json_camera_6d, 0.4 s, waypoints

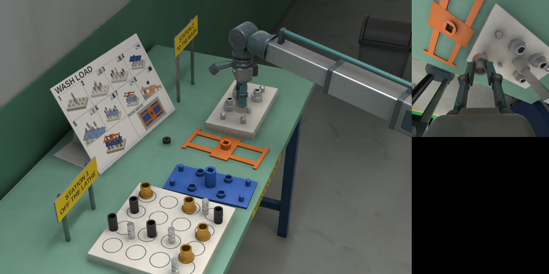R 115 -122 1919, 0 81 59, -18 -58 79, 25. Base. Camera 1138, 0 -81 -59
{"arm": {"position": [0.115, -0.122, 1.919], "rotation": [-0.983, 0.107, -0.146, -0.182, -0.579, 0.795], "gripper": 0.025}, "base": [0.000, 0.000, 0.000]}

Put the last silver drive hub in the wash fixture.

{"arm": {"position": [0.148, -0.141, 1.992], "rotation": [-0.979, 0.119, -0.164, -0.203, -0.579, 0.790], "gripper": 0.000}, "base": [0.000, 0.000, 0.000]}
